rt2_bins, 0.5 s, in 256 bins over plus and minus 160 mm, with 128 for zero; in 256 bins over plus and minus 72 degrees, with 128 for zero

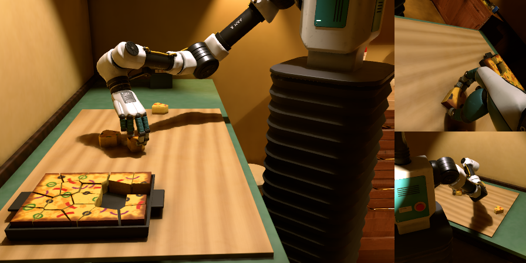R 448 -392 47, 0 0 -100, 31 95 0, 46, tips 15 14 125, 23 76 125, 6 73 126, -10 40 66, -21 39 59. Base. Camera 1123 323 439, -75 -56 -36, -60 80 1

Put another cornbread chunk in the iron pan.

0 128 128 139 128 128 128 180 128 137 127 128 123 128 128 128 127 128 128 125 129 128 126 128 128 128
